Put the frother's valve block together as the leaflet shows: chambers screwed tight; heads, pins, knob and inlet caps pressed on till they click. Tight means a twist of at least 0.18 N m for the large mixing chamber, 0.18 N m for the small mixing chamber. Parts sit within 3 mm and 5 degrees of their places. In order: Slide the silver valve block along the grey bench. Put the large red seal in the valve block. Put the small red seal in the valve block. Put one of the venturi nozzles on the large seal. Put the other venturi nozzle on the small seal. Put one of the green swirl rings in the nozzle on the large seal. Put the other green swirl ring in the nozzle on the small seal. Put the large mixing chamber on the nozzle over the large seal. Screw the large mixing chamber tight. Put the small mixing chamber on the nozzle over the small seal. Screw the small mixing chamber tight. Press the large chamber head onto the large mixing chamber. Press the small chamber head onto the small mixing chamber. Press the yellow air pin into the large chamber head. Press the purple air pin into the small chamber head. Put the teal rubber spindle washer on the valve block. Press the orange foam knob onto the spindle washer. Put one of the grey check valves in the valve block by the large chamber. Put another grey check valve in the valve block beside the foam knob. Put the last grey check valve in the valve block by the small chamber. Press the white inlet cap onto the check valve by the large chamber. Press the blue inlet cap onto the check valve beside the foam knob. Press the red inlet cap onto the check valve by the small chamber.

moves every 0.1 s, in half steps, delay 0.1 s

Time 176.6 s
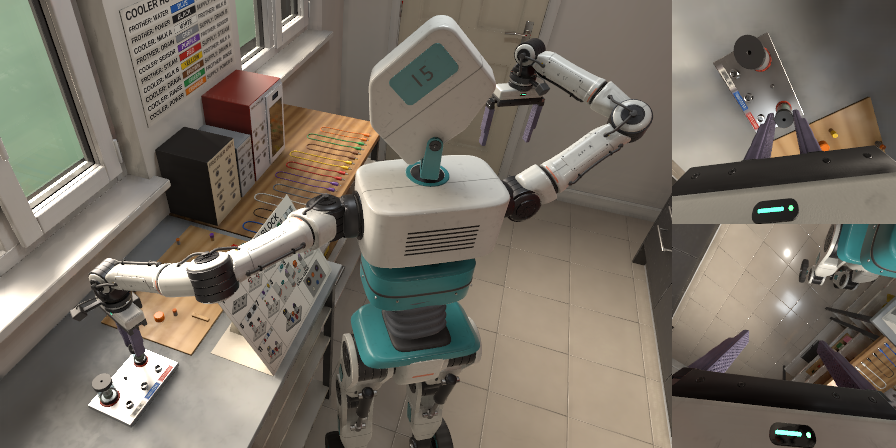C541 R628690568500600500402500480128e677642514 L378773439499600500424499565033e445679415

L502506500500532498500
L502506500500532498500
L500504498500530500500
L500504498500530500500
L502504498500530500500
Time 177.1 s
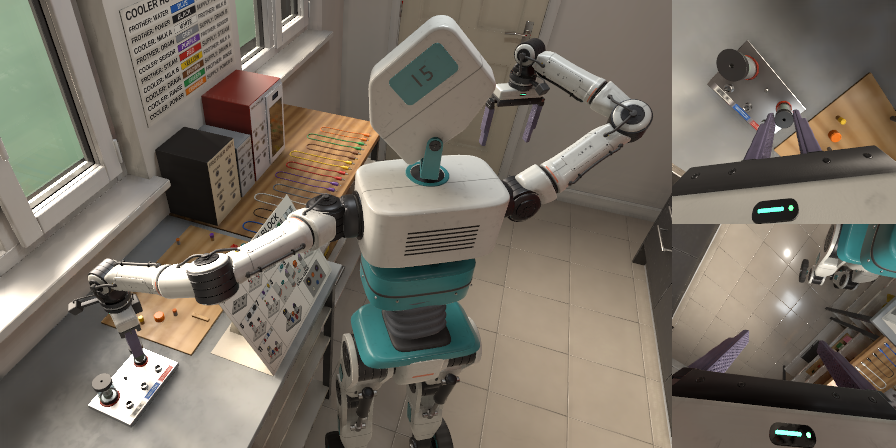C541 R628690568500600500402500480128e677642514 L378773439500600500444500583033e445680415

L502504498500530500500
L502502498500530500500
L502502498500530500500
L500502498498528500500
L502502498498526498500
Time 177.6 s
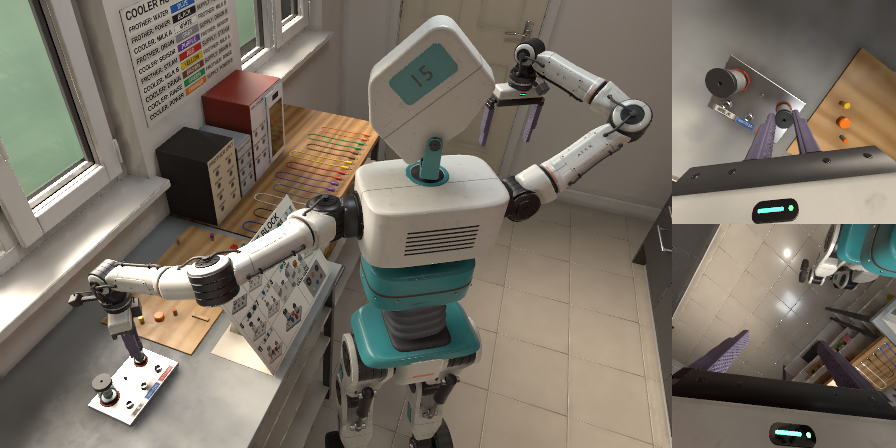C541 R628690568500600500402500480128e677642514 L378773439499600501469499595032e445681414

L502502498500520498500
hold
hold
L502502498500516500505
L502500498500528500500
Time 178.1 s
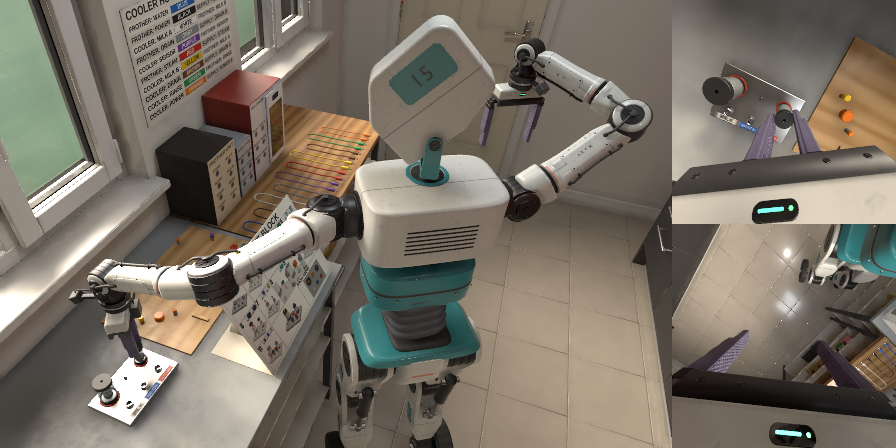C541 R628690568500600500402500480128e677642514 L378773439500600500480500598032e445681414

L502500498498532500500
L502500498498532500500
L500500498500520500500
L500500498500508500500
hold
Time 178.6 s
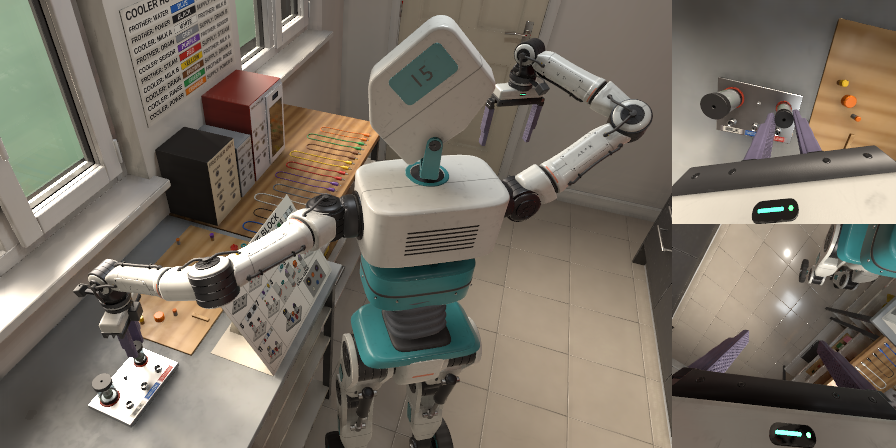C541 R628690568500600500402500480128e677642514 L378773439500600500502500600033e445682414

hold
L500500498500502500514
L500500498500502500511
hold
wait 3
L500492500
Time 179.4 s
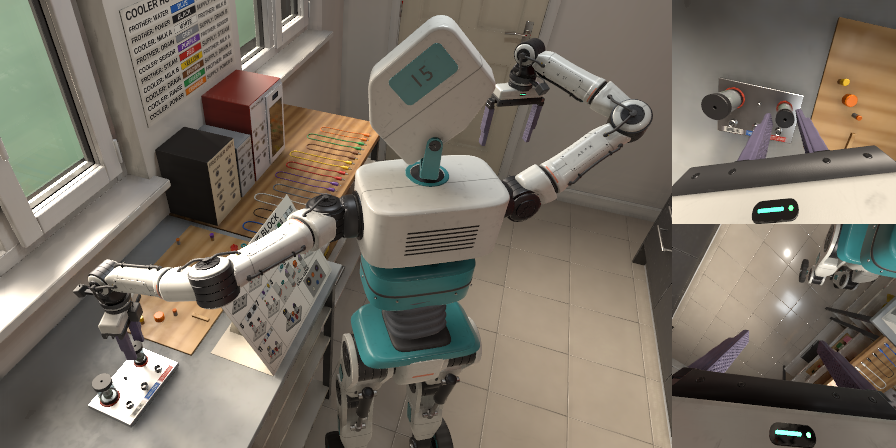C541 R628690568500600500402500480128e677642514 L378773438500600500503500600044e446682414

L500476500
L499460506500494500496
L496446515500482498500
L492454531500474498495
L487482552500468500500
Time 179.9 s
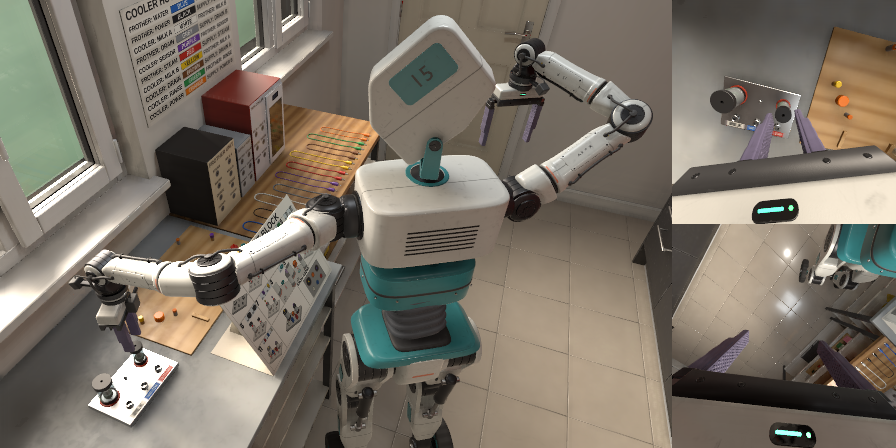C541 R628690568500600500402500480128e677642514 L378765440500600500497500600040e446678414

L482508565500464500495
L480522567500464500500
L482528565500464500496
L484528563500464500500
L484530561500464500500
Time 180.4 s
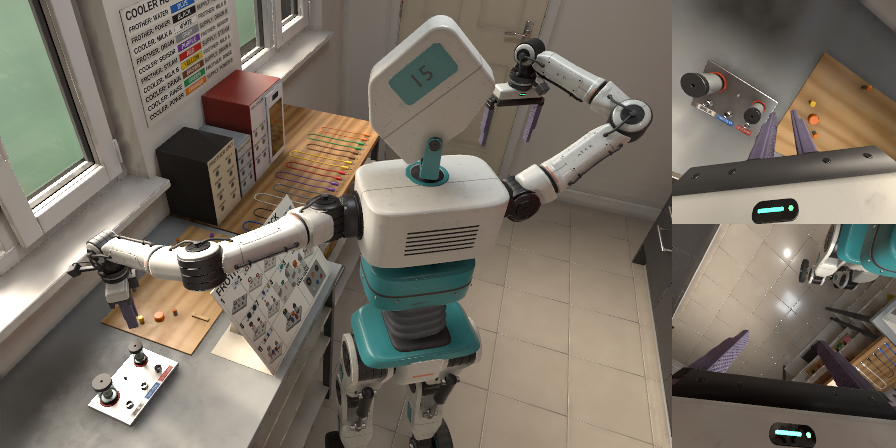C541 R628690568500600500402500480128e677642514 L373766456500600500464500593026e438679423

L484532561500464500500
L486536550500466502500
L490544532500468502500
L494542517500476502500
L497530506
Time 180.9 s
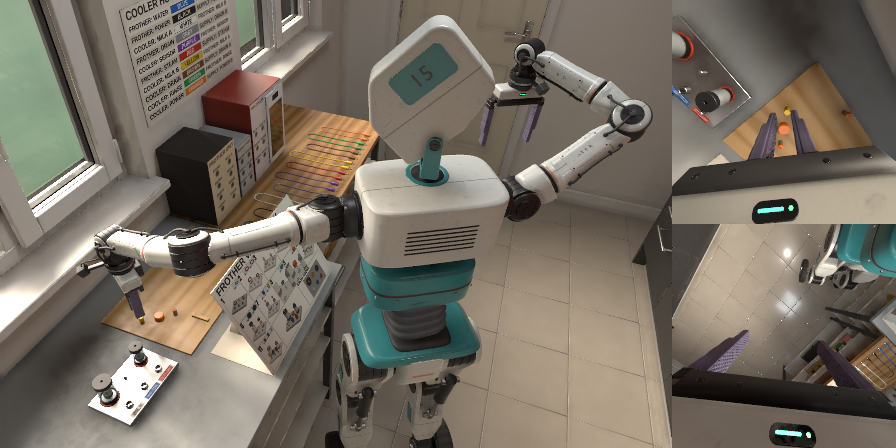C541 R628690568500600500402500480128e677642514 L369776471500600500435500576026e430682435

L500516500500498500500
hold
L500502500
hold
hold
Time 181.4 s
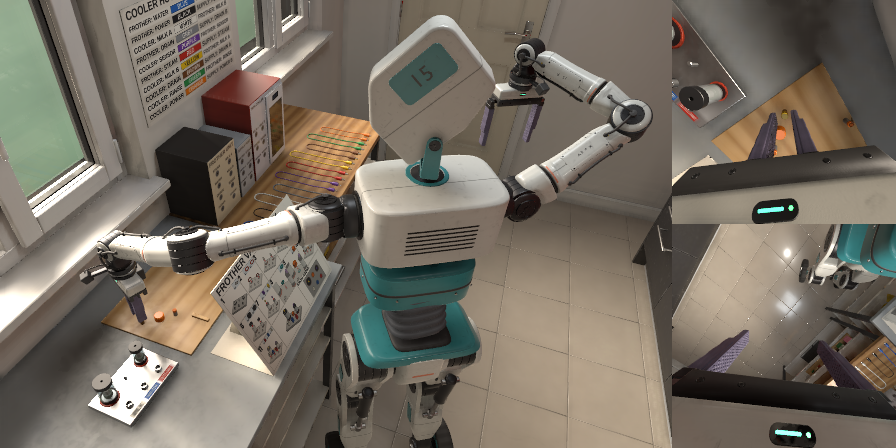C541 R628690568500600500402500480128e677642514 L369781471500600500431500573026e429683437

hold
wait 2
L500510502
L499522504
L499522504
L500514500
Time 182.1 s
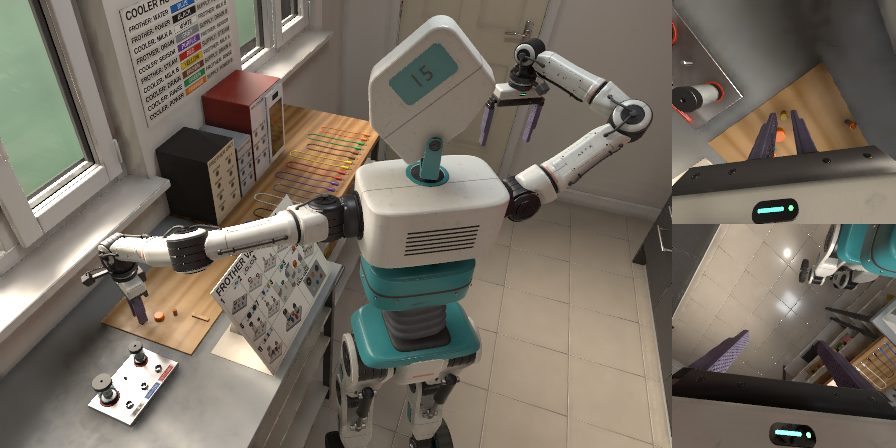C541 R628690568500600500402500480128e677642514 L369784472500600500431500573026e428684438

L500506500
L500502500
L500502500
L500502500500500500474
hold
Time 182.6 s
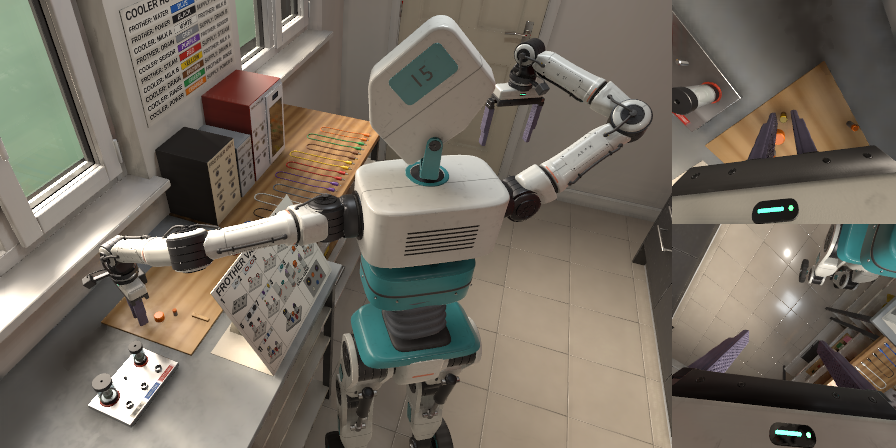C541 R628690568500600500402500480128e677642514 L369785472500600500431500573026e428684439

hold
hold
hold
hold
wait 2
L500484500
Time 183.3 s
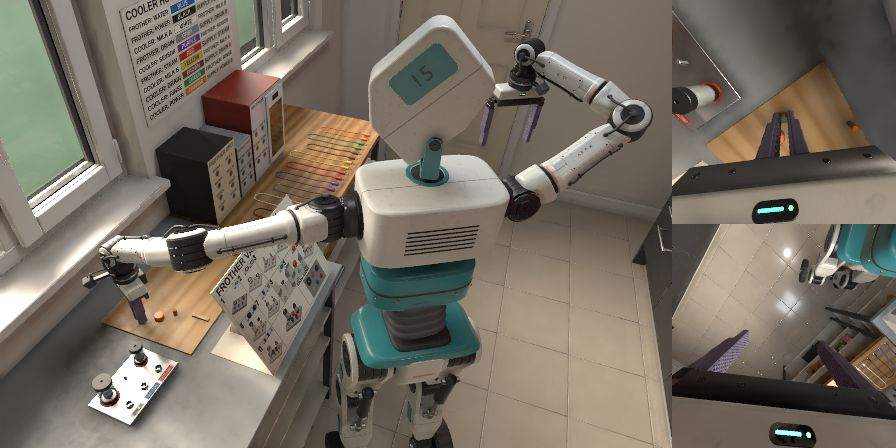C541 R628690568500600500402500480128e677642514 L369785472500600500431500573012e428684439

L499464496500498500500
L499444480500494500500
L501434460500490500500e523488457
L498442436500486500500e526488454
L498458418500484500500e527490456
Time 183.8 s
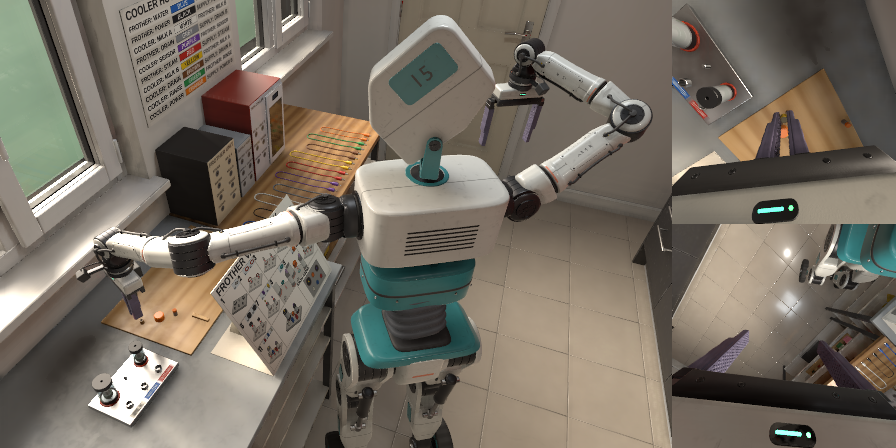C541 R628690568500600500402500480128e677642514 L369774467499600500428500570012e431682432

L498468409500482498500
L498472407500480498500
L496472406500480500500
L496472406500480500500
L498472405500480500500
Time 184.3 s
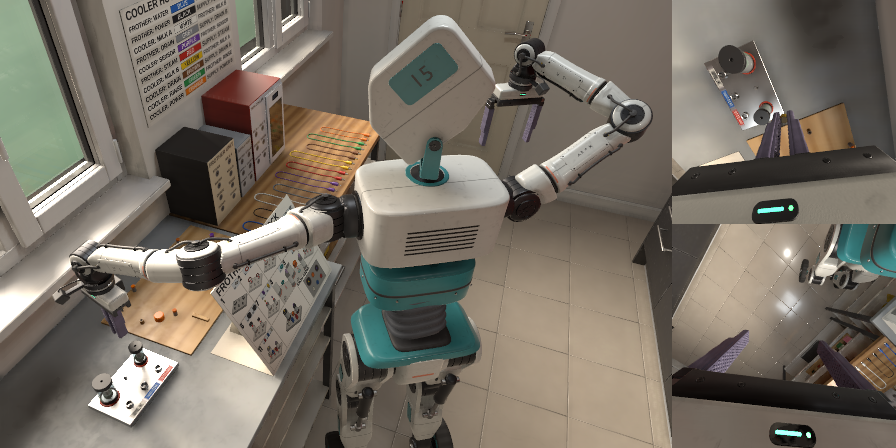C541 R628690568500600500402500480128e677642514 L368764442500600500417500556012e439679422

L498474407500480500500
L496476410500482500500
L497482416498484500500
L498504436498486500500
L499526462498490500500
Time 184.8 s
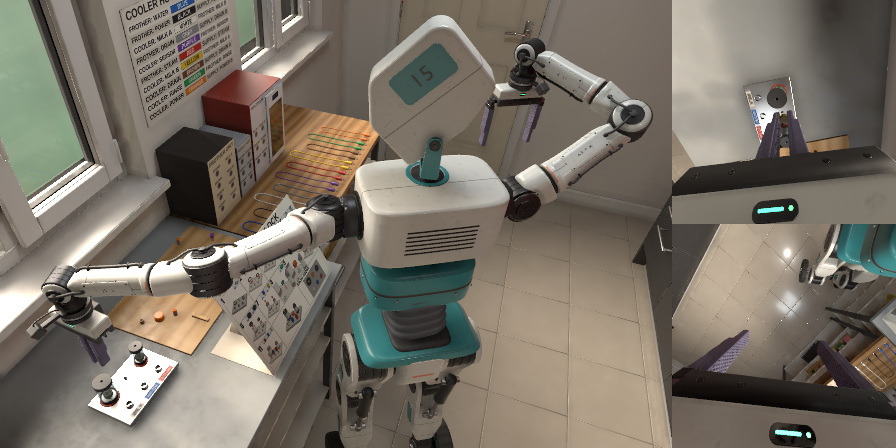C541 R628690568500600500402500480128e677642514 L368757417500600501408500540012e442679418

L498530484
L499524494
hold
L500504500
hold
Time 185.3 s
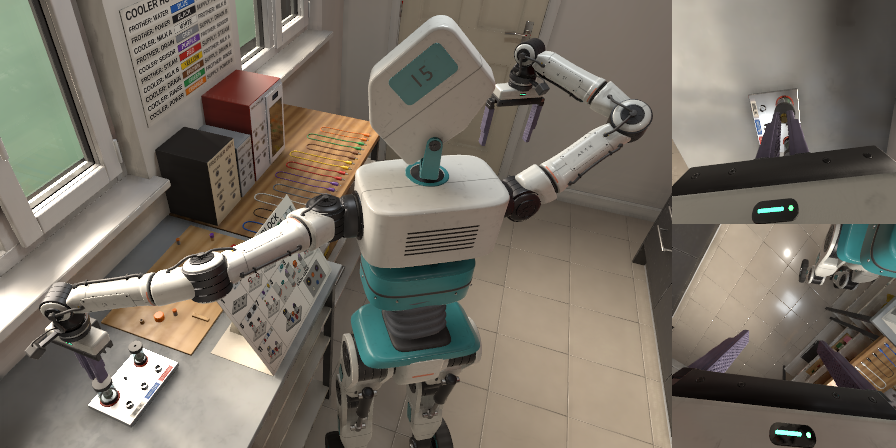C541 R628690568500600500402500480128e677642514 L368763412500600500407500536012e442682418

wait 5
L498502502
L498504502
L500508502
L500512500
L500512500
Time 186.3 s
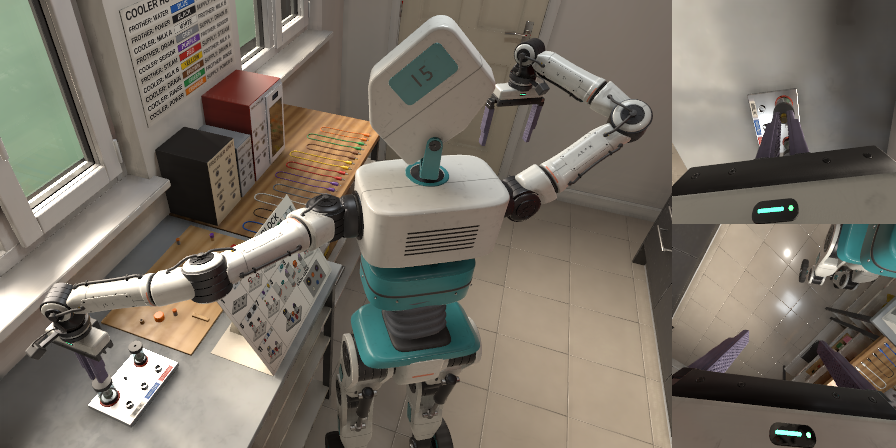C541 R628690568500600500402500480128e677642514 L368764412500600500407500536012e441683418

L500510500
L500512500
L500514500
L500514500
L500516500
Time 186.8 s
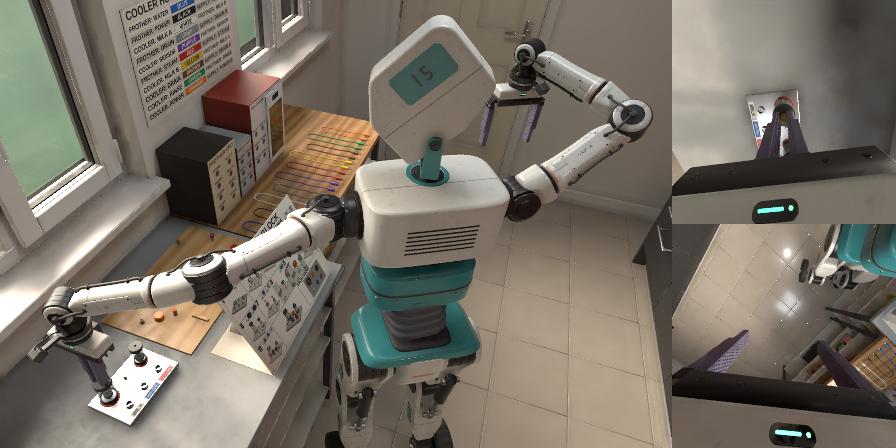C541 R628690568500600500402500480128e677642514 L367767412500600500407500536012e441684419

L500516500
L500502500
hold
hold
hold
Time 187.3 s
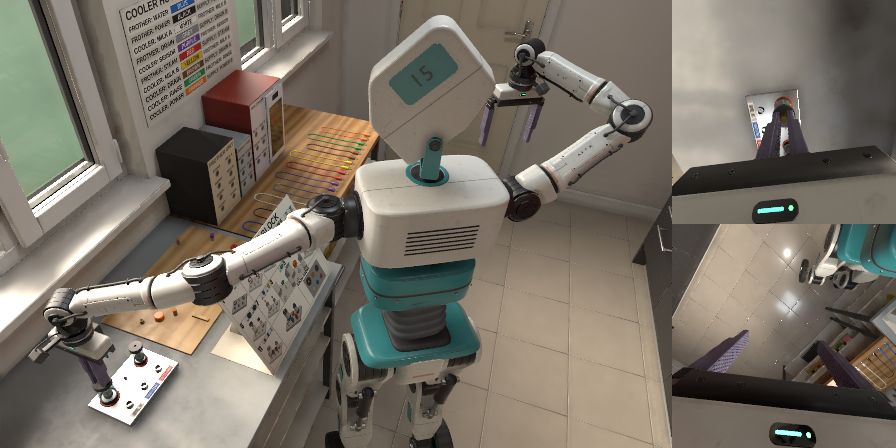C541 R628690568500600500402500480128e677642514 L368768412500600500407500536012e441685419

hold
hold
L500502500500500500515
L500502500500500500512
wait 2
L500498500
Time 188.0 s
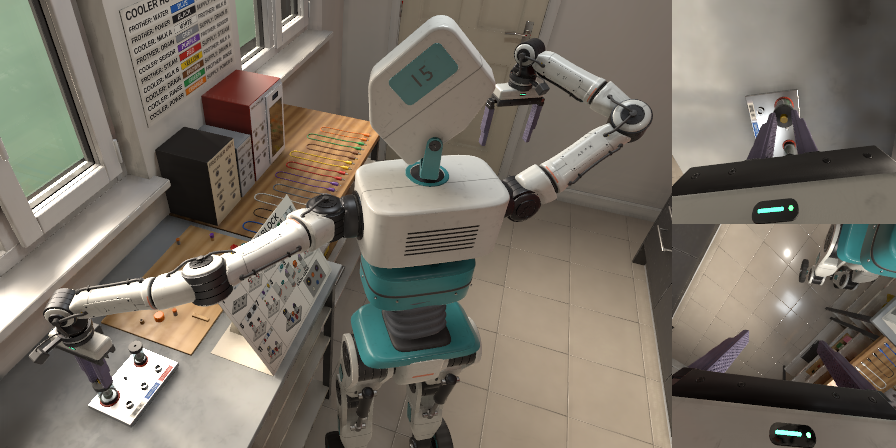C541 R628690568500600500402500480128e677642514 L368768412500600500407500536027e441685418

L501484504
L504468512
L512472543
L518486578
L523498598
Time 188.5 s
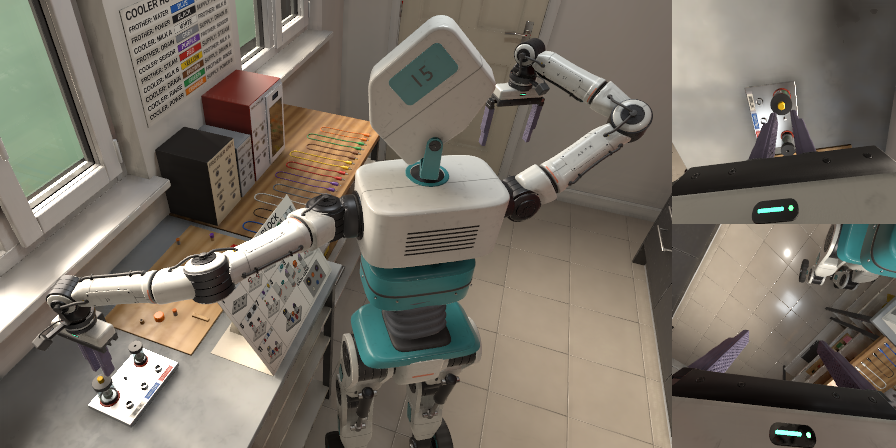C541 R628690568500600500402500480128e677642514 L369763419500600500407500536024e443681417

L526504606
L526508608502498498500
L526510608
L526508608
L526508606
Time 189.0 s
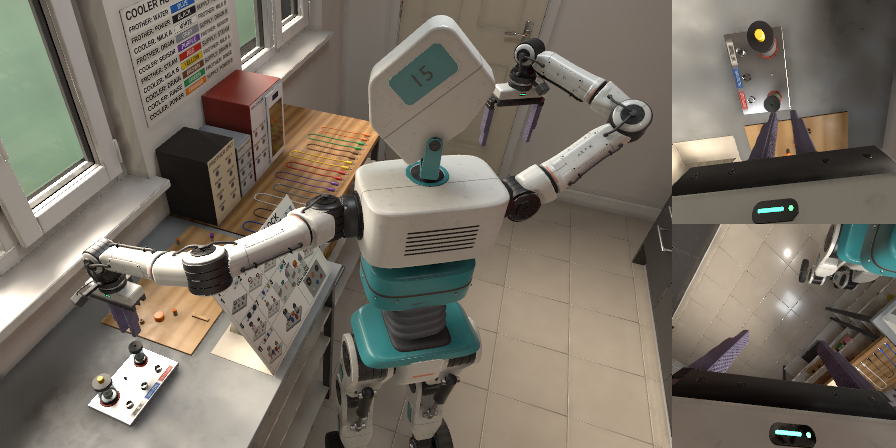C541 R628690568500600500402500480128e677642514 L376764449500600500406500535024e442677418

L524508606
L524508608500500500504
L526508608500498500500
L526508606
L526508606
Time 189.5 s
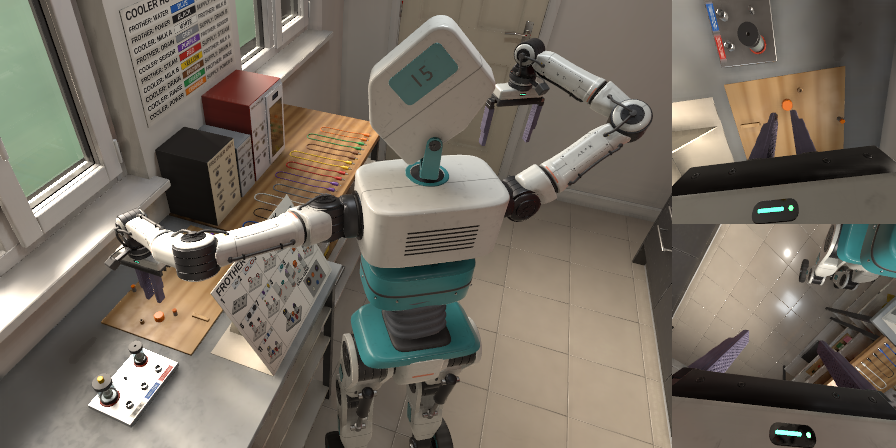C541 R628690568500600500402500480128e677642514 L383767479500600499406500534024e435677427

L526510606502500500504
L526510608502500500497
L524508606
L524508606
L526508608500498500500
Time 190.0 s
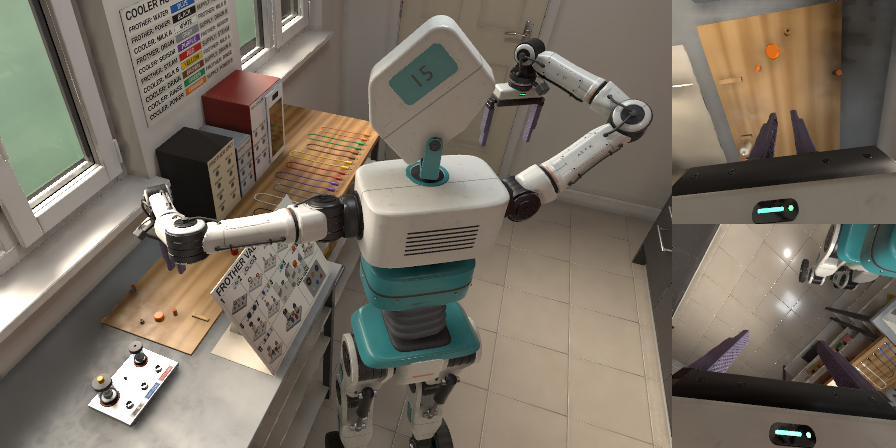C541 R628690568500600500402500480128e677642514 L390769509500600500406500534025e426682443

L524508608
L526508606
L526508606
L524506608
L524508606e504520594
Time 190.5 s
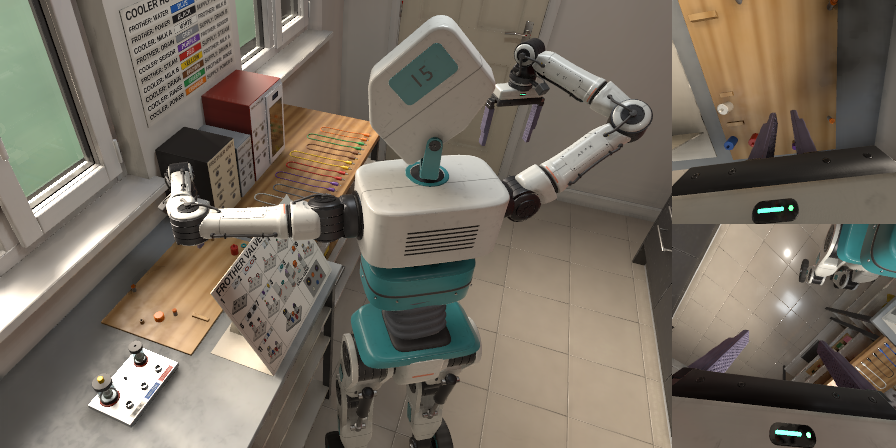C541 R628690568500600500402500480128e677642514 L397771539501600500406501533025e421690466

L523510602e510512595
L519522582e514518579
L513538555e515522551
L506540528e510516529
L501530508
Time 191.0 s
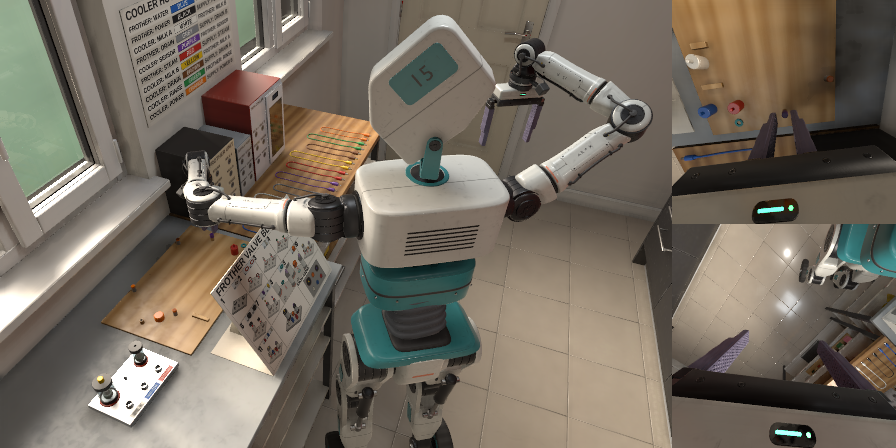C541 R628690568500600500402500480128e677642514 L402778560501600499406501533025e424695490

L500518500
hold
hold
hold
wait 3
L500516500
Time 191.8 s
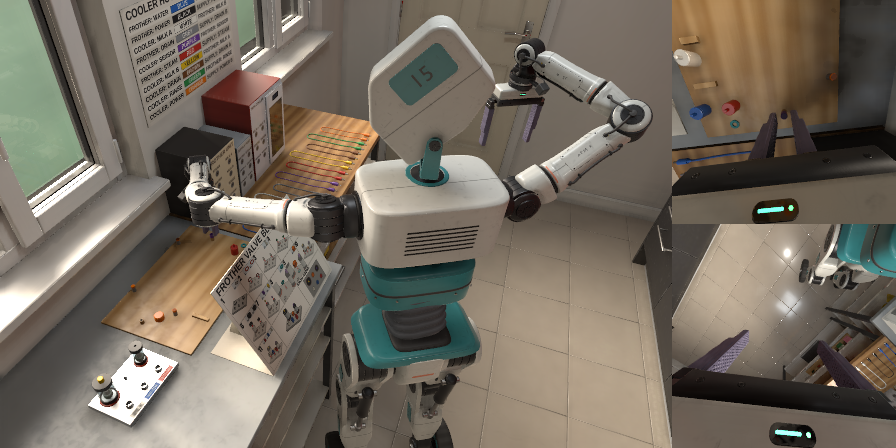C541 R628690568500600500402500480128e677642514 L402781561500600500406500533025e425697491

L500530500
L500522500
L500508500
hold
hold
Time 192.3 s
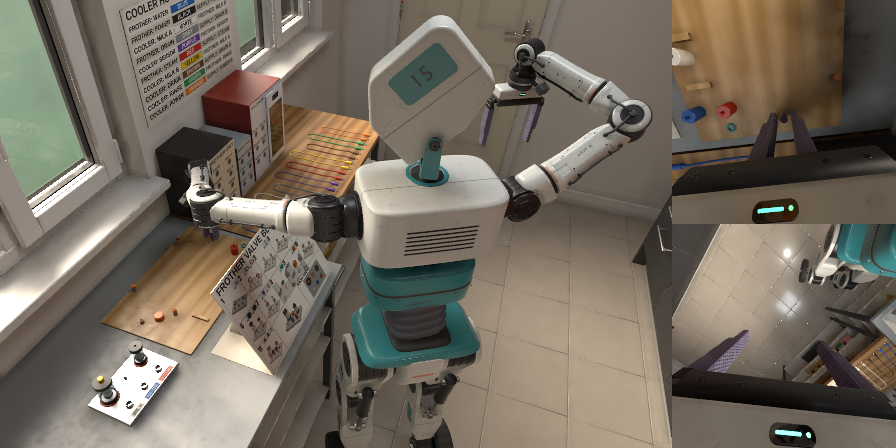C541 R628690568500600500402500480128e677642514 L402785561500600500406500533025e425699492

L500500500500500500475
hold
hold
hold
hold
hold
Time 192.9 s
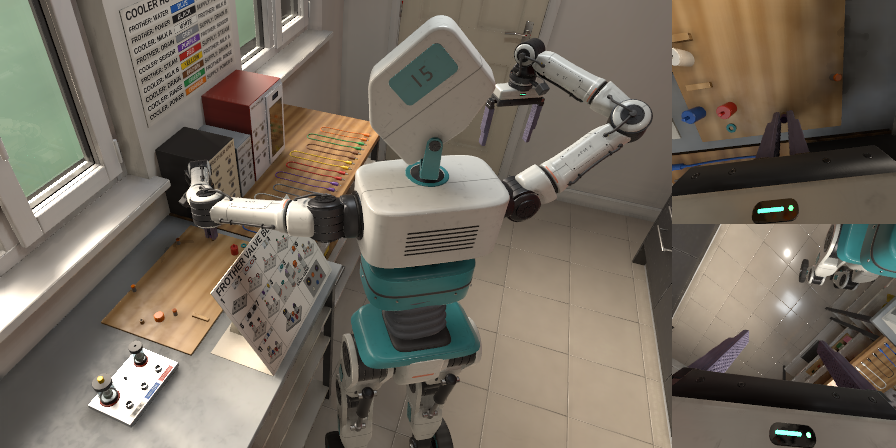C541 R628690568500600500402500480128e677642514 L402785561500600500406500533012e425699492

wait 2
L500480500
L499460492500498500500
L493452463500494500500
L487456427500490500500
L482468406500488500500
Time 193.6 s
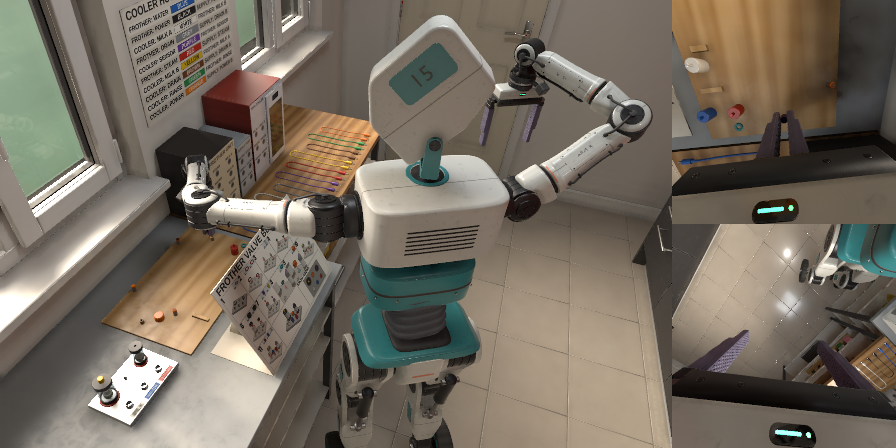C541 R628690568500600500402500480128e677642514 L401777555499600500405499530012e423696487

L481478396500488498500
L480484394500486498500
L478484394498482498500
L480484394498482498500
L480482394500482498500
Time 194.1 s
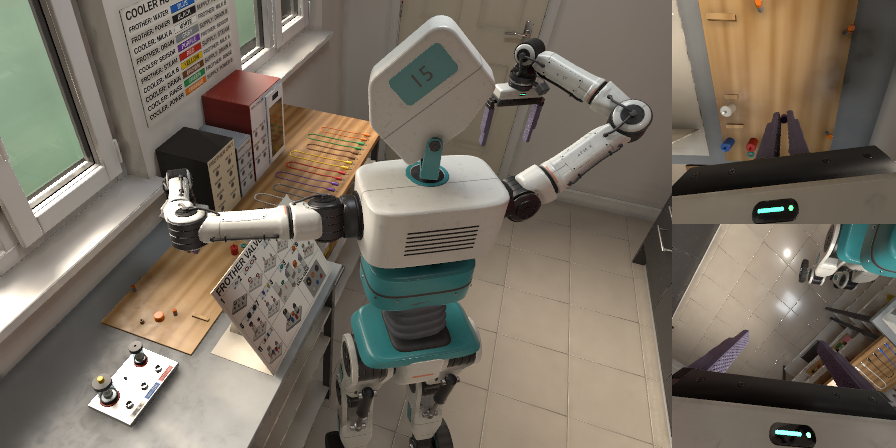C541 R628690568500600500402500480128e677642514 L395771526499600500401499516012e422688460

L480484392500480498500e522472419
L478484394500480500500e527476424
L480484394498480500500e531478427
L480484392498480498500
L478482394500480498500
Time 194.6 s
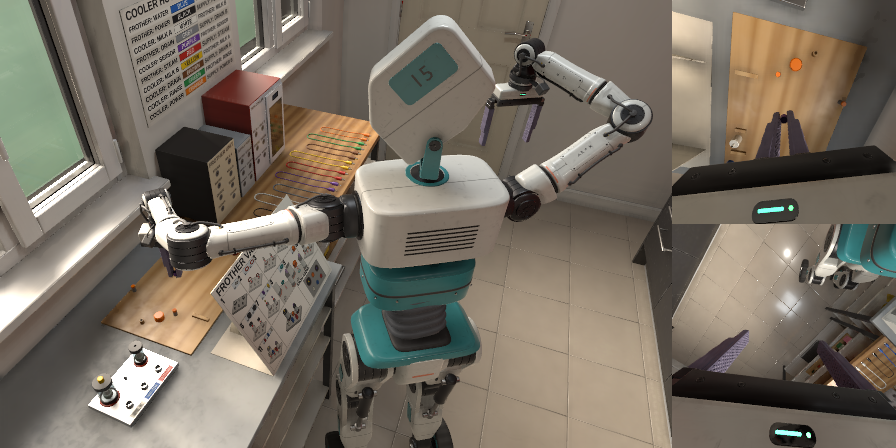C541 R628690568500600500402500480128e677642514 L390766496500600500400500497012e429680437

L478482394500480500500
L480484394498480500500
L478484394498480500500e538488453
L478484394500482500500e533496459
L478484394500484500500e534494463
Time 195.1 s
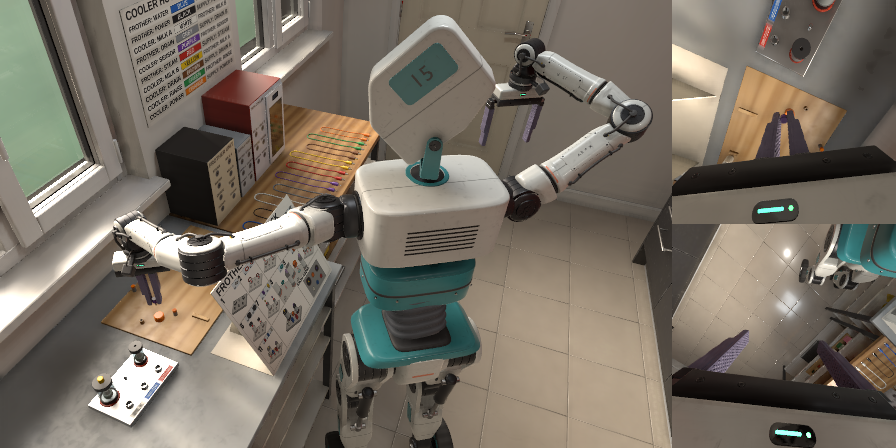C541 R628690568500600500402500480128e677642514 L384762466500600500403500478012e440674422

L481484396498484500500e528496470
L481488402498486500500
L484506421498488500500
L489526447498490500500
L495532474
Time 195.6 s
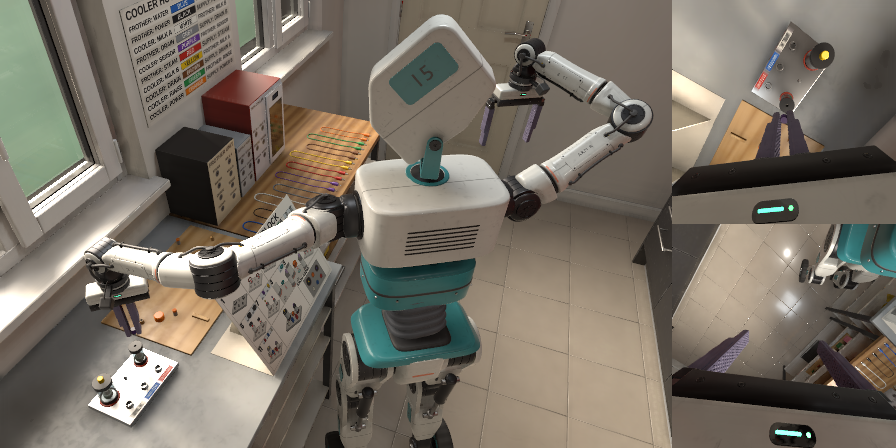C541 R628690568500600500402500480128e677642514 L379761441500600500406500465012e447674414

L499528494
L498514500
L500504500
hold
hold
hold
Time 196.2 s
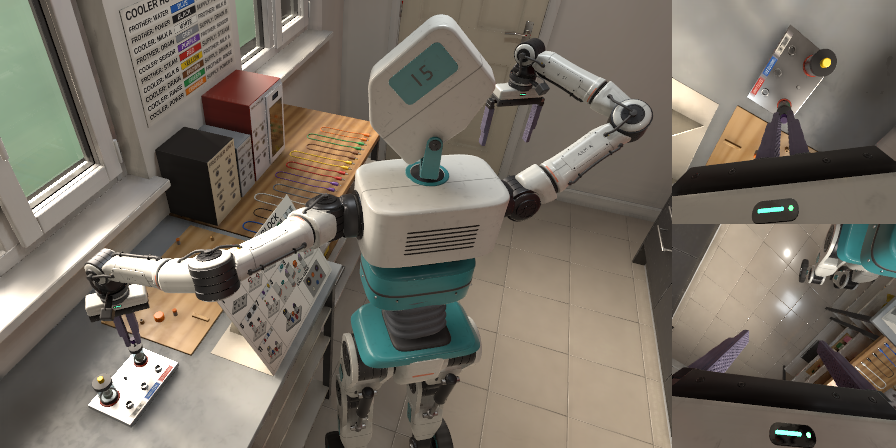C541 R628690568500600500402500480128e677642514 L379765439500600500407500464012e446676414

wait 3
L498502500
L498506500
L500508502
L500510502
L500512500
L500512500
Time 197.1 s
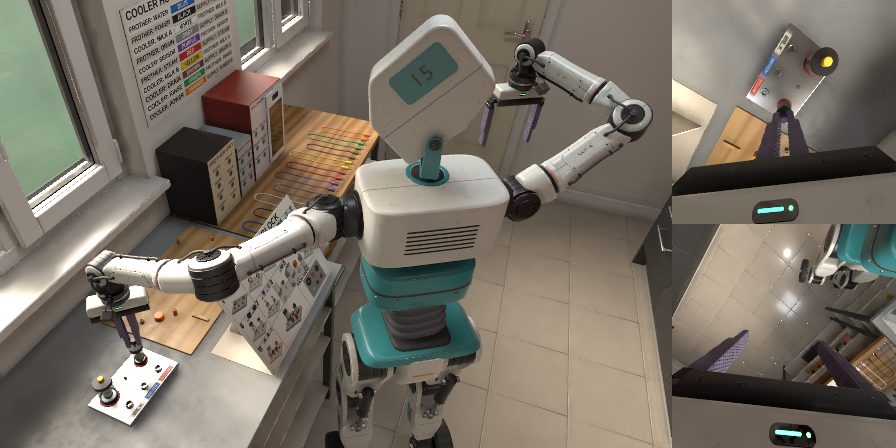C541 R628690568500600500402500480128e677642514 L379767439500600500407500464012e446677414

L500512500
L500512500
L500514500
L500516500
L500518500
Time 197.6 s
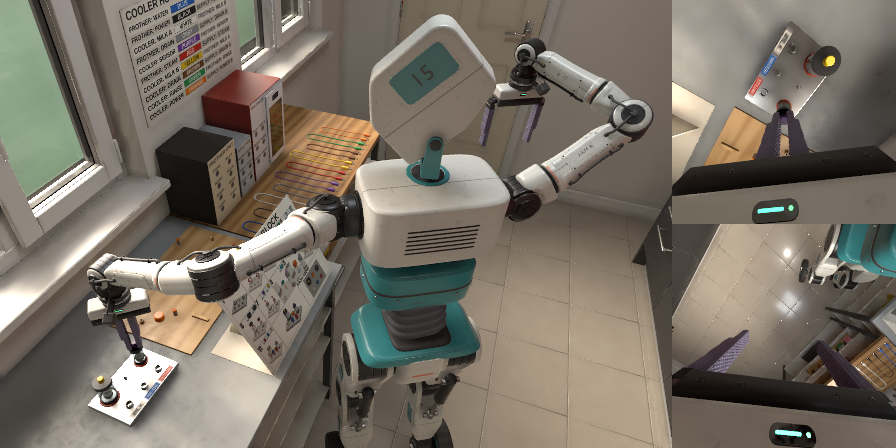C541 R628690568500600500402500480128e677642514 L379770439500600500407499464012e446678414

L500514500
L498502500
L500502500
hold
hold
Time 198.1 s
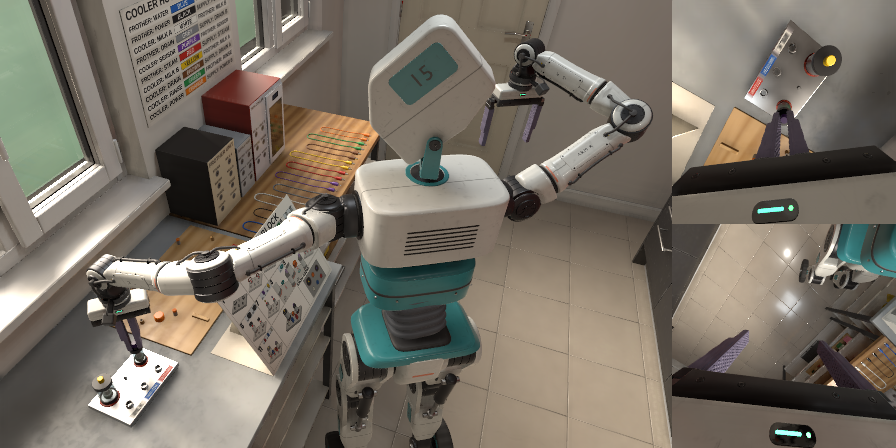C541 R628690568500600500402500480128e677642514 L379770439500600499407500464012e445678415

hold
hold
L500502500502500500514
L500502500502500500512
hold
hold
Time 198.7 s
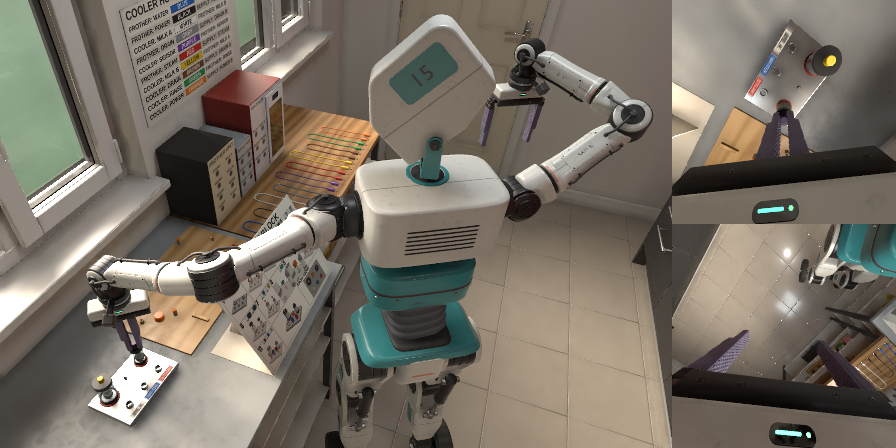C541 R628690568500600500402500480128e677642514 L379770439500600500407500464020e446678414

L500498502
L502484504
L505470511
L519472542
L531484573500502500500
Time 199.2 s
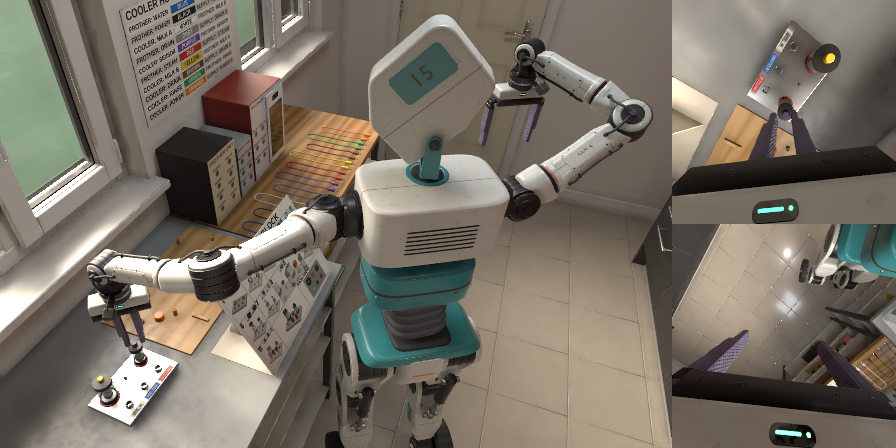C541 R628690568500600500402500480128e677642514 L380766441500600500407500464024e446677414

L537496588500504500504
L542504593500504498500
L542508595500504498500
L541508596500506500500
L542508595500506500500
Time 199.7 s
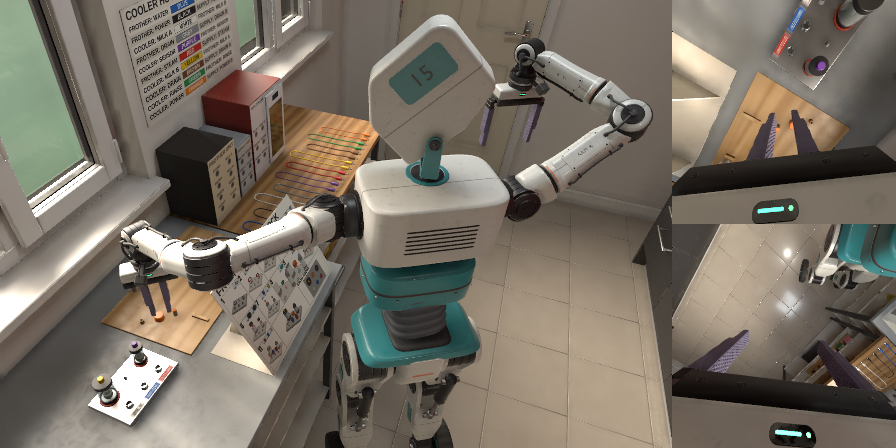C541 R628690568500600500402500480128e677642514 L391766466500600500406500467028e443673418

L542508595502506500500e472510532
L542508595502506500500e468520536
L542508593500508500503
L542506595500508500500
L542506595502508498500
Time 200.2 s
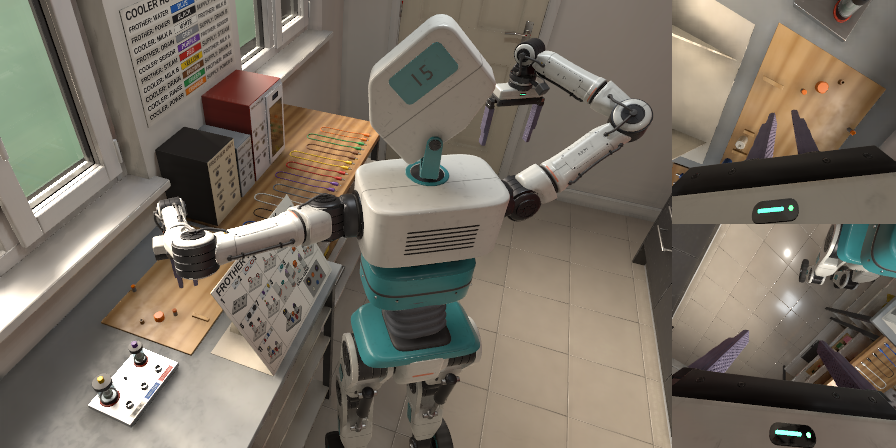C541 R628690568500600500402500480128e677642514 L402768493499600499404499474028e435676428

L542508593502508498500
L542508593500506500500
L540508596500506500500
L540508596502506500500
L542506593502506500500
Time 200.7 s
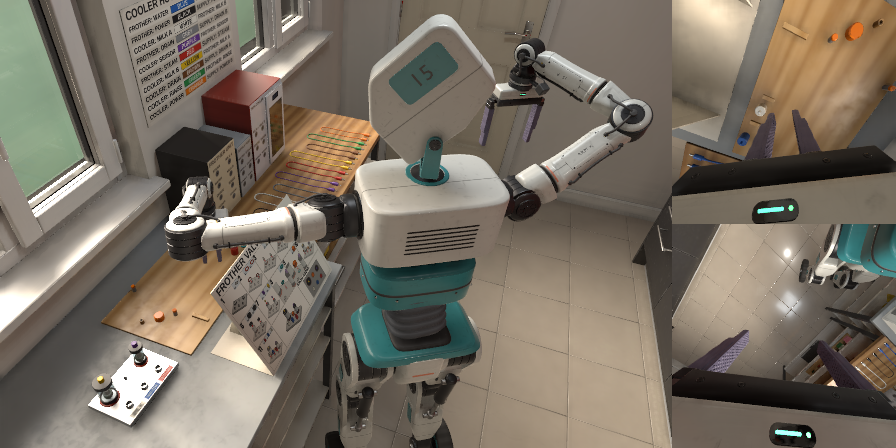C541 R628690568500600500402500480128e677642514 L414770520500600500402500480031e425682446

L542506593500506500500
L542508595500506500500
L540510596
L538518588502504500500
L534530574e506518578
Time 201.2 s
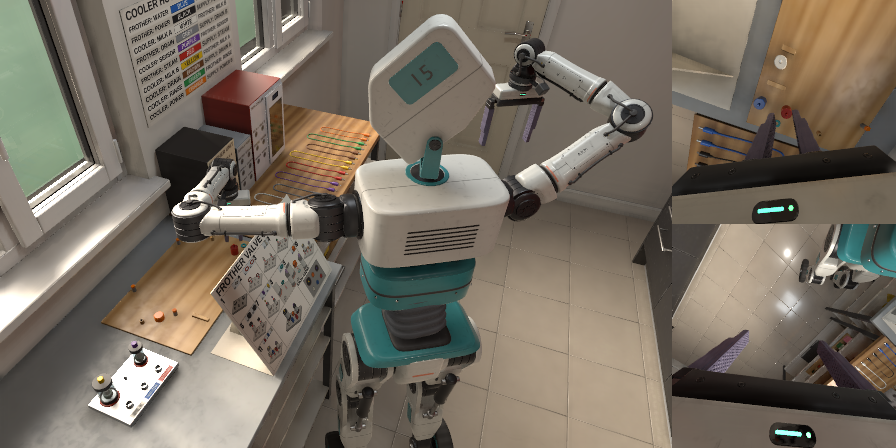C541 R628690568500600500402500480128e677642514 L426773546500600500401500485031e421691470

L520546544e507514552
L506554515e505518522
L500548500
L498530498
L500514500
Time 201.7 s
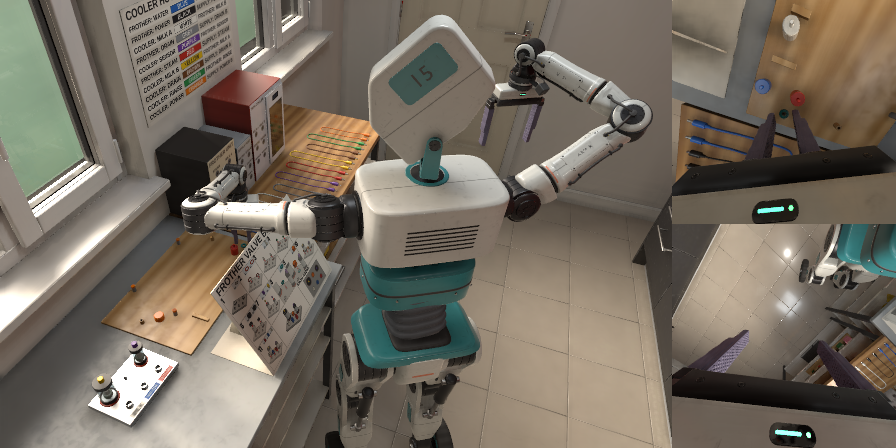C541 R628690568500600500402500480128e677642514 L429785555500600500401500485031e423696483

hold
hold
L500500498
hold
hold
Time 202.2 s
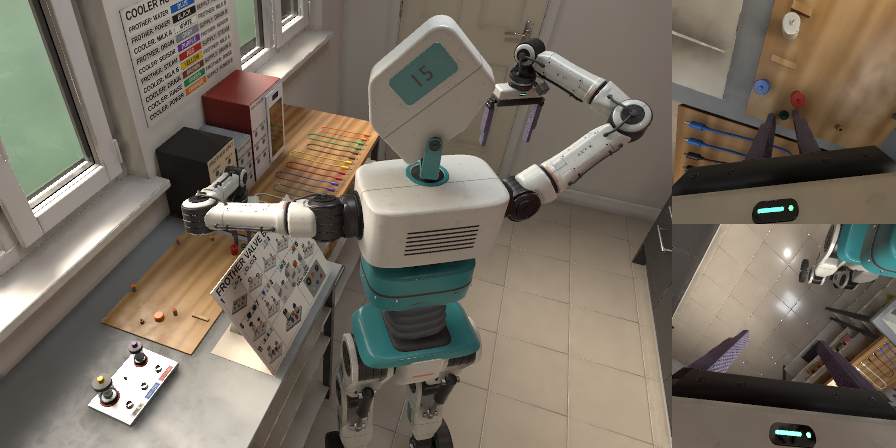C541 R628690568500600500402500480128e677642514 L429786554500600500401500486031e423696483

hold
L500512500
L500524502
L500520502
hold
hold
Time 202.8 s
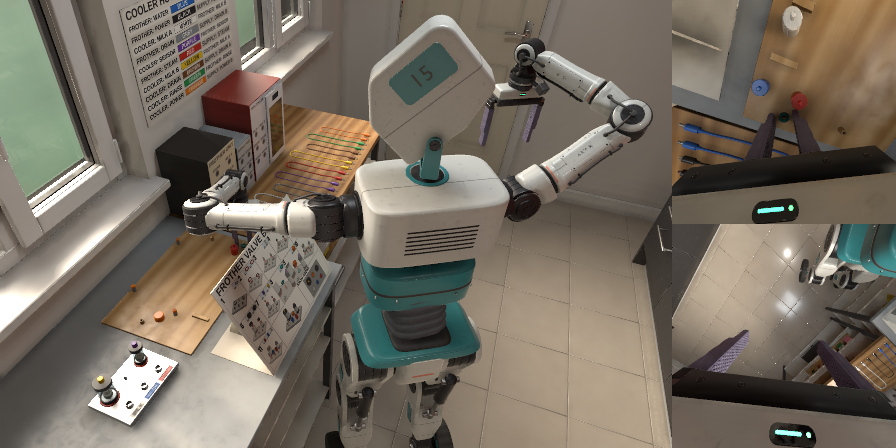C541 R628690568500600500402500480128e677642514 L429789555500600500401500486031e423698484

L500500500500500500484
hold
hold
hold
hold
hold
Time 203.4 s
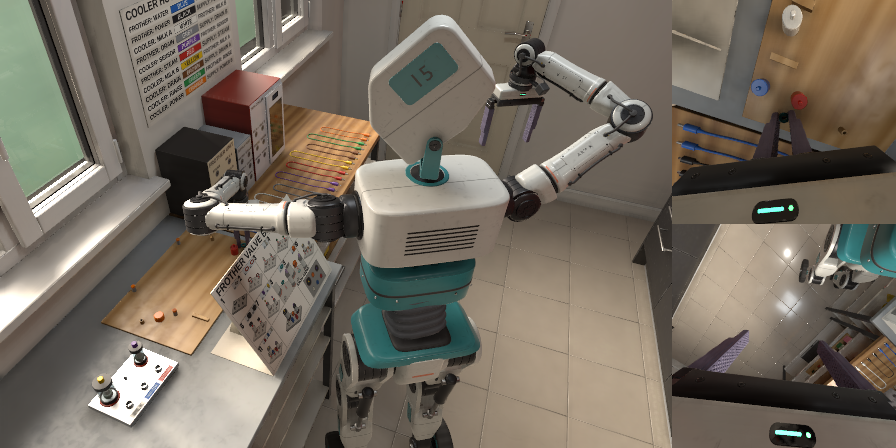C541 R628690568500600500402500480128e677642514 L429789555500600500401500486018e423698484

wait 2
L500480500500500502491
L500456498500500502491
L500428498500498500491
L497410490
L483418462498492498500
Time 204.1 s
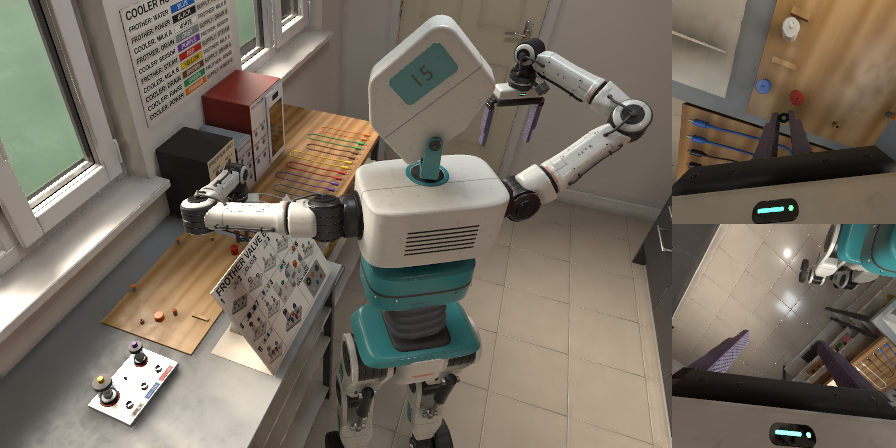C541 R628690568500600500402500480128e677642514 L429780555500600501401500485018e422695481

L469440431498486498500
L460468410500484500500
L457488403500482500500
L457496401498480498500
L457496401498480498500
